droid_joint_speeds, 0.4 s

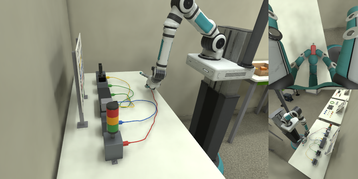R joints -8 47 126 111 -47 135, 412 -126 38, -8 -70 -71, -51 64 -57, 91, tips 0 -125 122, 111 -36 130, 10 10 145, 12 -17 93, -12 -6 145. Torso joints 795. Base. Camera 838 958 597, -23 -86 -46, -97 24 5

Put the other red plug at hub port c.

[-0.07, -0.41, 0.16, 0.14, -0.08, -0.35, 0.52, 0.000, 0.000, 0.000, 0.000, 0.000, 0.000, 0.000, 0.000, 0.000, 0.000, 0.000, 0.000, 0.000, 0.000, 0.000, 0.000, 0.000, 0.000, 0.000]
